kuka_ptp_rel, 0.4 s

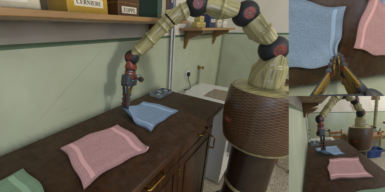R joints 14 44 24 65 20 42 9, 766 -121 76, 15 19 -97, 58 77 24, 4. Torso joints 466. Camera 736 820 493, -7 -93 -36, -100 8 -1

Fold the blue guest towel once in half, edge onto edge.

PTP_REL {A1 4.73, A2 -4.23, A3 4.97, A4 3.23, A5 16.12, A6 -2.84, A7 -18.10}
GRIP(0.0)
